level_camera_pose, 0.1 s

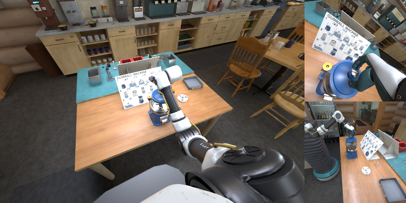R 62 523 569, -1 100 0, -21 0 98, 39, tips 15 20 125, 24 74 125, 7 74 125, -10 40 65, -22 39 59. Base. Head -25 48. Camera 838, 0 74 67, 100 0 0
R515631392499600500479500598039t500500500i500500500m500500500r500500500l500500500 B500500500 E500500

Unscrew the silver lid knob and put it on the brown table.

R515631392500600499532501595039r500500501 E501500
